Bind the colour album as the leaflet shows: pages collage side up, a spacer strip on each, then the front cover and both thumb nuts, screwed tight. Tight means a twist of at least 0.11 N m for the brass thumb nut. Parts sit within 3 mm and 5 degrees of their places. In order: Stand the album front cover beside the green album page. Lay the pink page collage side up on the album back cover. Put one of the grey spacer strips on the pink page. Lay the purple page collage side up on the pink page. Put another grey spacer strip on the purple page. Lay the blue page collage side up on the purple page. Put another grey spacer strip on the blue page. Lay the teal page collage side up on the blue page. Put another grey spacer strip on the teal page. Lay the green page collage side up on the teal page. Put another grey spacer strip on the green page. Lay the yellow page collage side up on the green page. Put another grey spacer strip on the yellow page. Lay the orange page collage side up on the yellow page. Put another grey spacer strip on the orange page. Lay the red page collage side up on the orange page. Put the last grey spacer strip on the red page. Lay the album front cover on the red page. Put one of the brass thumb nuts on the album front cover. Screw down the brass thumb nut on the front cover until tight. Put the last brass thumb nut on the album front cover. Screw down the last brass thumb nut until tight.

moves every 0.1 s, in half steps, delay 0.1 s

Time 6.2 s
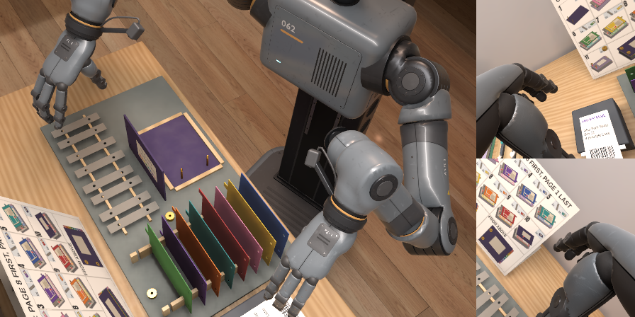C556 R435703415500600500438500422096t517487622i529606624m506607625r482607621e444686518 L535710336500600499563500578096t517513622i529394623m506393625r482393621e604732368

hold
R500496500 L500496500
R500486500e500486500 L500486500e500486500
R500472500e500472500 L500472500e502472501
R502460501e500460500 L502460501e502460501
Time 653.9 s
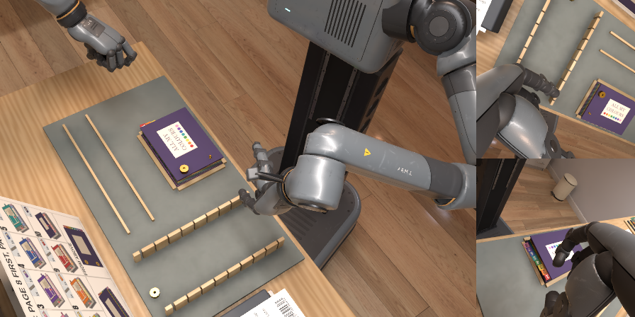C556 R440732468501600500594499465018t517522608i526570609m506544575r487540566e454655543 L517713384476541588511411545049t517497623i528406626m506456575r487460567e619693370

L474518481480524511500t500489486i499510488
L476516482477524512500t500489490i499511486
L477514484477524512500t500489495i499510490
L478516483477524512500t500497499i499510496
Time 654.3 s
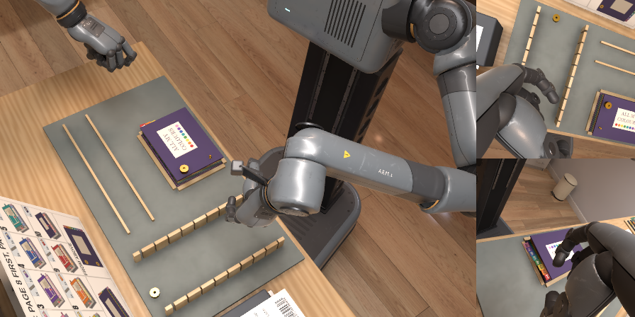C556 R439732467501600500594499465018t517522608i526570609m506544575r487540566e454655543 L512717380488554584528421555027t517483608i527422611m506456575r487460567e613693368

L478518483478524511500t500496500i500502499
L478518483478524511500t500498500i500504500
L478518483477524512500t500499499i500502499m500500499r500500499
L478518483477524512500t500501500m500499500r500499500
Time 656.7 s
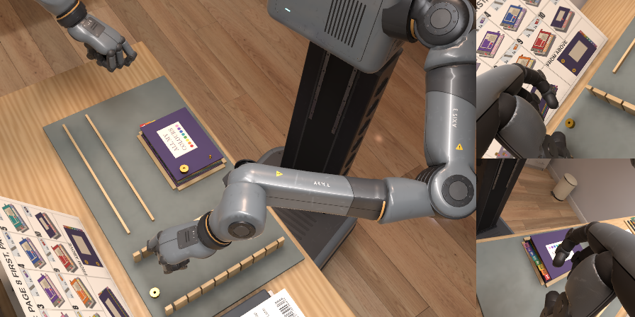C556 R439732468501600500594499465018t517522608i526570609m506544575r487540566e454655543 L484744354499600500599501514017t517477607i526430609m506457575r487460567e596696369

L471538479
L468540480
L466538479
L470538481
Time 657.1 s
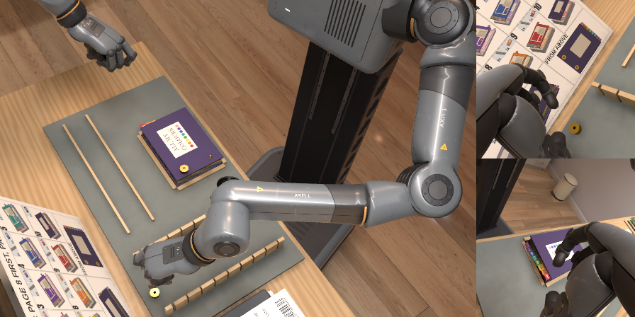C556 R439732467501600500594499465018t517522608i526570609m506544575r487540566e454655543 L477752350498600500599502512017t517477607i526430609m506457575r487460567e588698371

L477536484
L483534490
L491532495
L497532498
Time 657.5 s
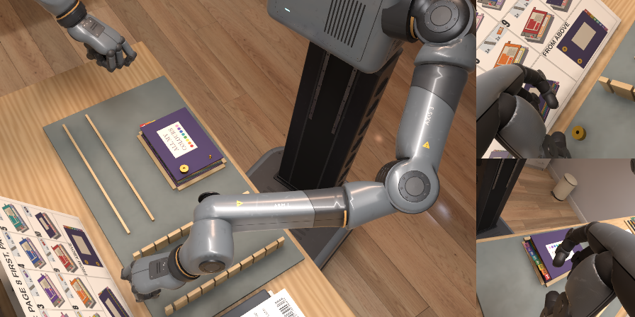C556 R439732468501600500594499465018t517522608i526570609m506544575r487540566e454655543 L472759347498600500599502512017t517477607i526430609m506457575r487460567e582699373

L500532500
L502530501
L501526503
L500520500
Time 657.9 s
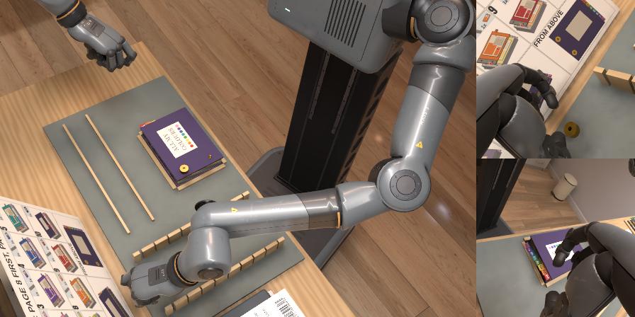C556 R439732468501600500594499465018t517522608i526570609m506544575r487540566e454655543 L472766347498600499599502512017t517477607i526430609m506457575r487460567e581701375

L501512498
L501506498
hold
hold
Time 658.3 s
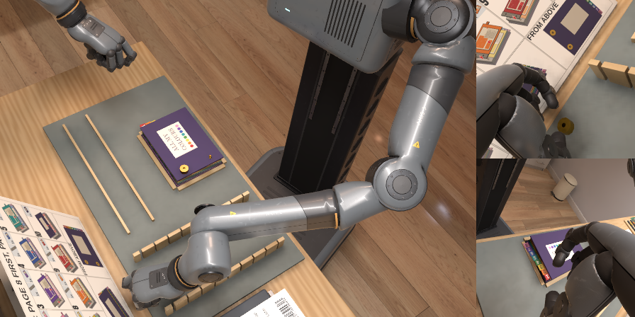C556 R439732468501600500594499465018t517522608i526570609m506544575r487540566e454655543 L472769346498600499599502512017t517477607i526430609m506457575r487460567e580702376

hold
L500502500t500499500i500501500
L502506501t500497499i500503499m500500498r500500498
L502512501t500499500i500501500m500499500r500500499
L500514500t500497500i500502500m500500499r500500499
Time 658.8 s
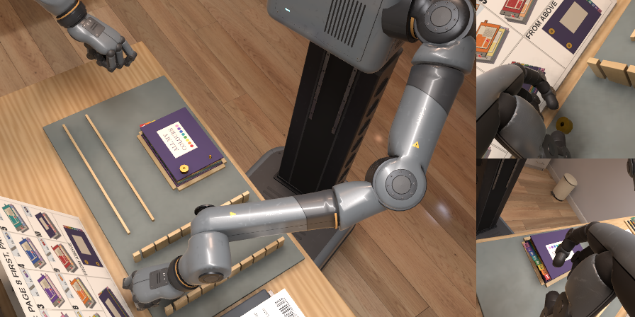C556 R439732468501600500594499465018t517522608i526570609m506544575r487540566e454655543 L472770347498600499599502512014t517475607i526432608m506457574r487460566e580702376

L500516500t500501500i500500501m500500501r500500501
L502516501t500501500m500500501
L502512501
L500508500
